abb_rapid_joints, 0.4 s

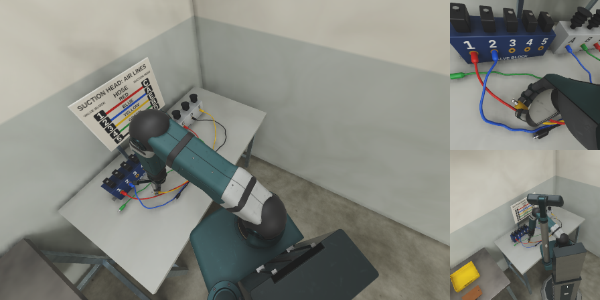R joints -33 57 107 -1 55, 455 305 74, -35 35 -87, 87 -20 -44, 11, tips 15 35 123, 24 61 124, 7 61 124. Torso joints 815. Base. Head -27 56. Camera 4 140 935, 50 -26 -82, -46 -89 0
MoveAbsJ [-33.5,57.0,107.4,-1.4,54.7], vmax, fine, tool0;
g_MoveTo 10.9;
Set_thumb [15.2,35.0,123.0];
Set_index [23.5,60.6,124.3];
Set_middle [6.6,61.2,124.4];
Set_torso [815.2];
Set_base [0.0,0.0,0.0];
Set_head [-27.2,55.6];

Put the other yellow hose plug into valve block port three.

MoveAbsJ [-32.3,59.5,98.8,11.1,70.1], vmax, fine, tool0;
g_MoveTo 0.0;
Set_thumb [17.1,59.2,112.9];
Set_index [21.6,48.1,119.5];
Set_middle [5.6,47.7,118.1];
Set_base [0.2,0.0,0.0];
